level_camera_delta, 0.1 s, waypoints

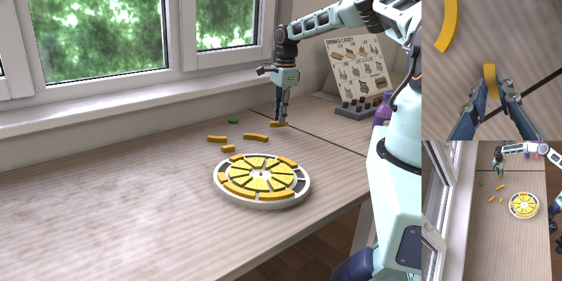R 245 411 1085, 0 100 1, -24 -1 97, 19. Base. Camera 466, 0 42 91, 100 0 0

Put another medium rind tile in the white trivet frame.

R498475480500500500494 B500500500
